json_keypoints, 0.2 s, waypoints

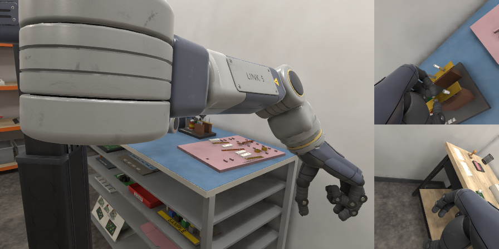R 492 -240 175, 1 0 -100, 100 0 1, 49, tips 15 14 125, 24 79 126, 6 78 125, -10 40 66, -21 40 60. L 286 749 89, -12 9 -99, -71 -70 3, 4, tips 16 -33 107, 18 -59 108, 7 -45 63, -10 -43 56, -22 -42 51. Base. Camera 251 -658 428, -2 97 -25, 100 3 4
{"right": {"points": [491.6, -239.6, 295.1, 457.7, -240.1, 175.0, 526.8, -240.1, 175.3], "thumb": [15.0, 14.4, 124.5], "index": [23.9, 78.7, 125.6], "middle": [5.9, 78.4, 125.4], "ring": [-10.2, 39.8, 66.5], "little": [-21.3, 39.6, 59.7]}, "left": {"points": [301.1, 738.2, 208.0, 277.6, 740.3, 89.7, 294.6, 757.1, 89.1], "thumb": [16.4, -32.9, 106.7], "index": [18.1, -58.9, 108.3], "middle": [6.5, -44.8, 63.0], "ring": [-10.2, -42.6, 55.9], "little": [-21.9, -41.5, 50.9]}, "base": [0.0, 0.0, 0.000]}

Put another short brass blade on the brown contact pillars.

{"right": {"points": [491.8, -239.6, 295.0, 457.8, -240.1, 174.8, 527.0, -240.1, 175.2], "thumb": [15.1, 14.2, 124.5], "middle": [5.8, 77.5, 125.4], "ring": [-10.3, 39.9, 66.4], "little": [-21.7, 39.6, 59.1]}, "left": {"points": [301.5, 737.8, 204.4, 279.4, 741.2, 86.0, 293.6, 755.3, 85.5], "thumb": [17.8, -42.5, 101.0], "index": [20.2, -50.2, 102.7], "middle": [6.6, -44.8, 62.9], "ring": [-10.6, -42.1, 55.7], "little": [-21.4, -41.5, 50.8]}, "base": [0.0, -0.1, 0.000]}
